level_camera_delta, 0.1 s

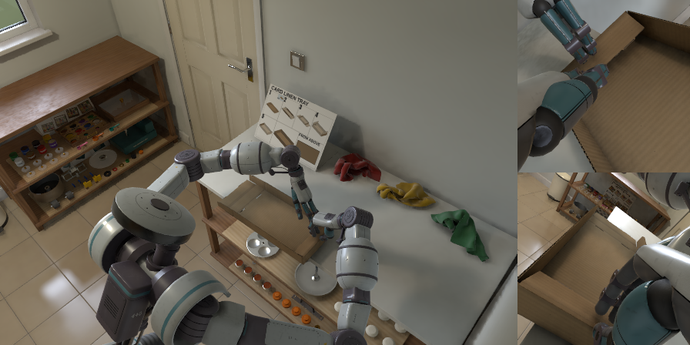R 168 1425 1045, -9 99 10, -74 -13 66, 12, tips 23 48 149, 30 80 154, 6 80 155. L 95 1451 1223, -7 99 11, -55 -13 82, 36, tips 73 -128 92, 38 -177 119, 7 -190 125. Base. Camera 2293, -4 71 71, 100 6 0

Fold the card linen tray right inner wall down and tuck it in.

R502502501500500500522t498479506i500500500m500500500 L501499501500500500499t500500500i500500500m500501501
